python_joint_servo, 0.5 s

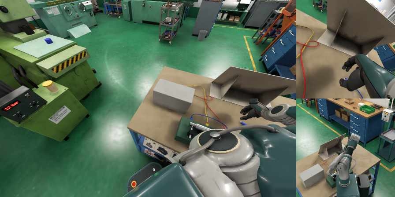R joints 42 128 -112 100 143 7 -2, 75 -685 79, 10 5 -99, 36 -93 -1, 30, tips 15 24 124, 24 69 126, 7 70 126, -10 40 66, -22 39 59. Torso joints 753. Base. Head -30 52. Camera 114 -44 618, 53 -30 -79, -50 -87 0
arm.servo_j([0.732, 2.236, -1.957, 1.744, 2.499, 0.119, -0.031])
arm.gripper.move(0.030)
arm.move_thumb(0.015, 0.024, 0.124)
arm.move_index(0.024, 0.069, 0.126)
arm.move_middle(0.007, 0.070, 0.126)
arm.move_ring(-0.010, 0.040, 0.066)
arm.move_little(-0.022, 0.039, 0.059)
torso.move(0.753)
base.move(0.000, 0.000, 0.000)
head.move(-0.522, 0.908)

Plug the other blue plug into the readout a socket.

arm.servo_j([0.748, 2.173, -2.078, 1.638, 2.453, 0.159, 0.196])
arm.move_little(-0.021, 0.039, 0.059)
torso.move(0.751)
head.move(-0.520, 0.908)
